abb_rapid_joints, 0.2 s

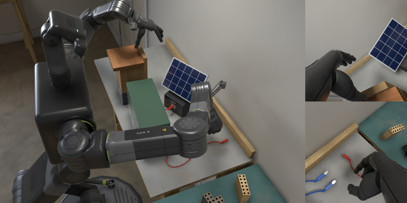R joints 100 16 -110 81 -99 78 -38, 557 -53 88, 6 39 -92, 34 -87 -35, 17, tips 15 24 124, 16 70 125, 6 43 74, -10 40 66, -21 39 60. L joints 85 69 -43 131 74 -106 54, 386 307 316, 6 9 -99, -99 -9 -7, 96, tips 15 12 123, 21 -106 124, 4 -106 125, -13 -107 122, -28 -104 102. Torso joints 286. Base. Camera 92 -760 1049, 20 68 -71, 96 -28 0
T_ROB_R: MoveAbsJ [100.5,15.6,-110.1,80.9,-98.7,78.5,-38.4], vmax, fine, tool0;
T_ROB_R: g_MoveTo 16.9;
T_ROB_R: Set_thumb [15.4,24.4,124.1];
T_ROB_R: Set_index [15.5,69.6,125.2];
T_ROB_R: Set_middle [6.5,43.0,74.0];
T_ROB_R: Set_ring [-9.8,39.8,66.3];
T_ROB_R: Set_little [-20.9,38.7,60.0];
T_ROB_L: MoveAbsJ [84.7,69.0,-43.1,130.7,73.8,-105.8,53.8], vmax, fine, tool0;
T_ROB_L: g_MoveTo 96.0;
T_ROB_L: Set_thumb [15.0,12.0,123.1];
T_ROB_L: Set_index [21.1,-105.7,124.2];
T_ROB_L: Set_middle [4.0,-106.3,125.3];
T_ROB_L: Set_ring [-12.6,-106.9,121.5];
T_ROB_L: Set_little [-28.2,-104.4,102.2];
Set_torso [286.5];
Set_base [0.0,0.0,0.0];

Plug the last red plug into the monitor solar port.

T_ROB_R: MoveAbsJ [101.5,13.3,-112.8,78.9,-101.1,81.6,-37.9], vmax, fine, tool0;
T_ROB_R: g_MoveTo 16.7;
T_ROB_R: Set_thumb [15.6,24.8,124.2];
T_ROB_R: Set_index [15.4,69.5,125.2];
T_ROB_R: Set_middle [6.5,43.1,74.2];
T_ROB_R: Set_ring [-9.8,39.8,66.4];
T_ROB_R: Set_little [-20.7,38.7,60.1];
T_ROB_L: MoveAbsJ [84.6,69.0,-43.1,130.7,73.8,-105.7,53.8], vmax, fine, tool0;
Set_base [0.1,0.0,0.0];
